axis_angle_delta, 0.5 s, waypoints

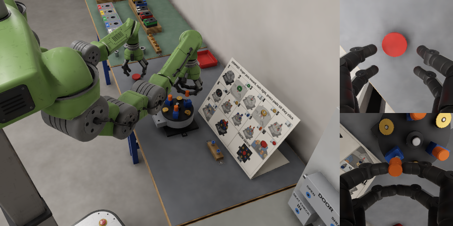R 634 2 153, 0 0 -100, -56 83 0, 13, tips 18 -15 131, 18 13 130, -18 5 130, -18 -6 129. L 617 378 55, 0 0 -100, 69 -73 0, 58, tips 19 37 147, 18 -36 147, -18 -37 146, -18 37 146. Base. Camera -75 -721 1012, 46 55 -70, 76 -65 -1

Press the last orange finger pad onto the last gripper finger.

right position: -0.1 0.2 -0.9; gripper: 0.0; thumb: 0.0 0.6 -0.3; index: 0.0 -1.0 -0.5; middle: 0.0 -0.7 -0.4; ring: 0.0 0.7 -0.4
left position: 0.0 0.0 0.0; gripper: 5.8; thumb: 0.0 0.0 0.0; index: 0.0 -0.1 0.0; middle: 0.0 0.0 0.0; ring: 0.0 0.0 0.0
base: 0.0 0.0 0.0
